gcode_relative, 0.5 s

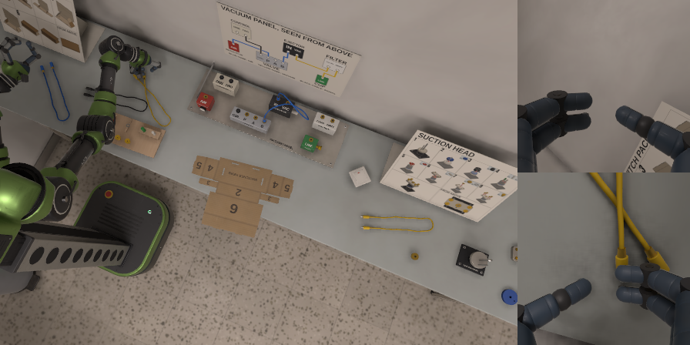R 713 -47 11, 5 3 -100, -52 86 0, 23, tips 0 -21 129, 12 19 131, -12 19 131. L 533 250 323, 84 -16 52, 46 -30 -84, 23, tips 0 20 130, 12 -19 130, -12 -19 131. Base. Camera 173 -803 1438, 21 8 -97, 39 -92 0

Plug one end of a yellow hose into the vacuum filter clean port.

T1 G91 G1 X0.0 Y0.0 Z0.0 A0.0 B0.0 C0.0 S23.0
T2 G91 G1 X0.2 Y-0.3 Z0.0 A0.0 B0.0 C0.0 S23.0
